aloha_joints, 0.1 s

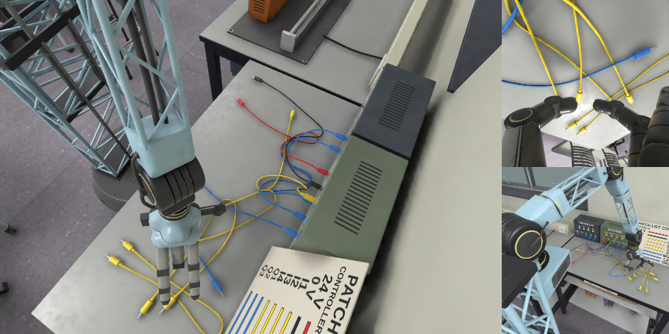R joints 20 71 -15 92 5 17 28, 612 -400 57, -8 -20 -98, 54 -83 13, 25, tips 0 -25 158, 30 125 157, 0 23 160, -30 124 157. Torso joints 854. Camera 811 -469 712, -15 44 -89, 93 37 3
[0.341, 1.234, -0.263, 1.608, 0.089, 0.301, 0.491, 0.16, 0.000, -0.025, 0.158, 0.030, 0.125, 0.157, 0.000, 0.023, 0.160, -0.030, 0.124, 0.157, 0.854]

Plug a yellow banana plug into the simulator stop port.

[0.340, 1.272, -0.275, 1.569, 0.134, 0.329, 0.601, 0.16, 0.000, -0.026, 0.158, 0.030, 0.125, 0.157, 0.000, 0.022, 0.160, -0.030, 0.125, 0.156, 0.855]
